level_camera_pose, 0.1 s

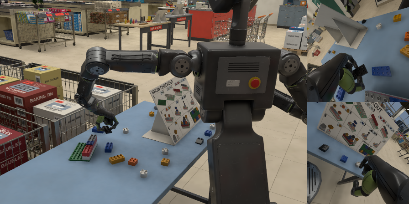R 412 649 1510, 0 100 0, -79 0 62, 26, tips 16 18 106, 16 76 108, 6 43 74, -10 40 67, -21 39 60. L -214 677 1393, 0 100 1, -89 0 -45, 16, tips 18 -25 107, 18 -66 108, 6 -45 62, -10 -42 56, -22 -42 51. Base. Camera 748, 1 35 94, 100 -2 0
R603662627500600500421500562026t500500500i500500500m500500500r500500500l500500500 L447669598500600501411500455016t500500500i500500500m500500500r500500500l500500500 B500500500

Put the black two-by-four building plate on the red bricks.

R603662627500600500421500562027t501499500l499501499 L439668584499600500404500473001t500488495i502514493r500498499
